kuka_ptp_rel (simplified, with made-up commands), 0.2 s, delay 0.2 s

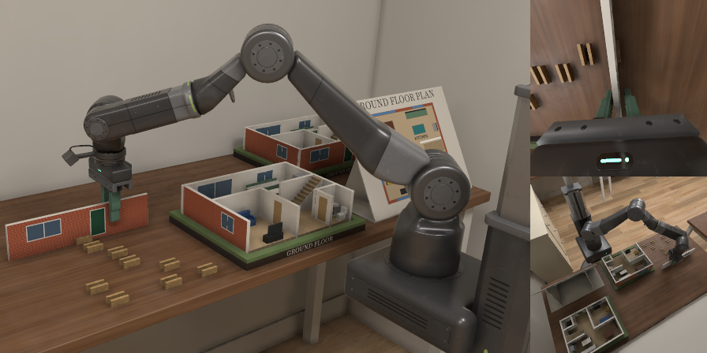R joints -48 62 47 0 71 -42, 567 463 848, 0 0 -100, 100 -1 0, 20. Torso joints 410. Base. Camera -667 1121 1460, 70 -63 -35, -65 -76 6

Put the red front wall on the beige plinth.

PTP_REL {A1 0.01, A2 0.03, A3 -0.05, A4 0.01, A5 0.03, A6 -0.02}
GRIP(0.0)
